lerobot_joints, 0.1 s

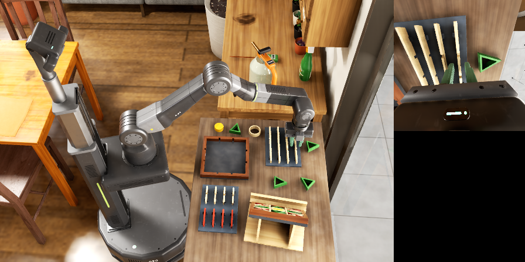R joints 6 62 46 0 73 -81, 735 -138 853, 0 0 -100, 97 -26 0, 26. Torso joints 405. Base. Camera 205 -1106 2343, 7 60 -79, 98 -18 -6
{"j1.pos": 6.1, "j2.pos": 61.8, "j3.pos": 45.5, "j4.pos": 0.0, "j5.pos": 72.6, "j6.pos": -81.2, "grip.pos": 23, "t1.pos": 405.4, "forward.pos": 0.0, "left.pos": 0.0, "turn_left.pos": 0.0}

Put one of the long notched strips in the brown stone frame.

{"j1.pos": 6.1, "j2.pos": 61.9, "j3.pos": 45.8, "j4.pos": 0.0, "j5.pos": 72.2, "j6.pos": -81.2, "grip.pos": 0, "t1.pos": 405.4, "forward.pos": 0.0, "left.pos": -0.1, "turn_left.pos": 0.0}
